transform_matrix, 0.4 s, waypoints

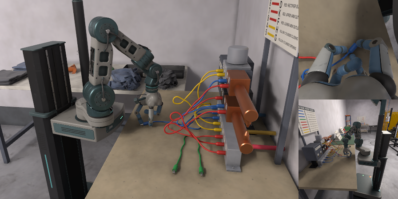R 341 86 24, -5 -2 -100, -36 93 0, 17, tips 0 -18 158, 45 0 158, 0 18 157, 23 0 98. Base. Camera 758 -962 601, -35 86 -38, 93 36 -2
matrix: -0.932 -0.360 -0.046 0.341 -0.360 0.933 -0.018 0.086 0.049 0.000 -0.999 0.024; gripper: 0.017; thumb: 0.000 -0.018 0.158; index: 0.045 0.000 0.158; middle: 0.000 0.018 0.157; ring: 0.023 0.000 0.098
base: 0.000 0.000 0.000

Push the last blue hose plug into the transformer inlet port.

matrix: -0.933 -0.359 -0.030 0.344 -0.358 0.933 -0.012 0.087 0.032 0.000 -0.999 0.021; gripper: 0.000; thumb: 0.000 -0.010 0.158; index: 0.040 0.000 0.155; middle: 0.000 0.003 0.153; ring: 0.023 0.000 0.099
